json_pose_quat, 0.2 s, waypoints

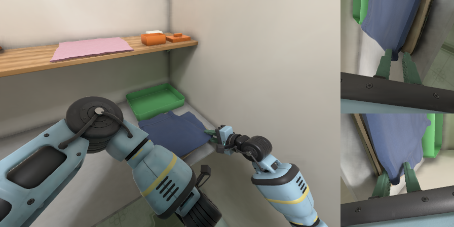R 551 -203 857, 71 47 -53, 44 29 85, 25. L 411 -10 859, 79 32 -52, -44 -28 -85, 22. Base. Head -3 42. Camera 195 -4 1324, 74 -4 -67, -5 -100 0
{"right": {"position": [0.551, -0.203, 0.857], "rotation": [0.230, 0.417, 0.768, 0.429], "gripper": 0.025}, "left": {"position": [0.411, -0.010, 0.859], "rotation": [0.394, -0.745, 0.451, -0.295], "gripper": 0.022}, "base": [0.000, 0.000, 0.000], "head": [-0.051, 0.734]}

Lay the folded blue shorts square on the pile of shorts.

{"right": {"position": [0.539, -0.213, 0.856]}, "left": {"position": [0.400, -0.016, 0.859], "rotation": [0.395, -0.744, 0.451, -0.295], "gripper": 0.024}, "head": [-0.053, 0.734]}
